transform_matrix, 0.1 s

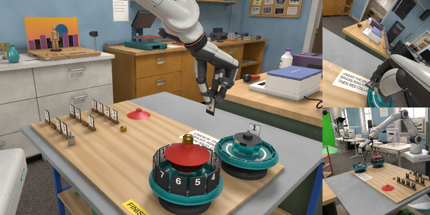R 739 197 211, 6 1 -100, 97 22 7, 0, tips 21 56 177, 33 76 178, 9 77 178, -14 60 80, -31 59 72. Base. Camera 335 -515 465, 29 89 -34, 95 -31 2
matrix: -0.223 0.973 0.065 0.739 0.975 0.223 0.014 0.197 0.000 0.066 -0.998 0.211; gripper: 0.000; thumb: 0.021 0.056 0.177; index: 0.033 0.076 0.178; middle: 0.009 0.077 0.178; ring: -0.014 0.060 0.080; little: -0.031 0.059 0.072
base: 0.000 0.000 0.000

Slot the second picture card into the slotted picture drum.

matrix: -0.206 0.976 0.070 0.784 0.978 0.206 0.006 0.166 -0.008 0.070 -0.998 0.217; gripper: 0.001; thumb: 0.022 0.065 0.174; index: 0.033 0.071 0.176; middle: 0.009 0.072 0.176; ring: -0.015 0.060 0.080
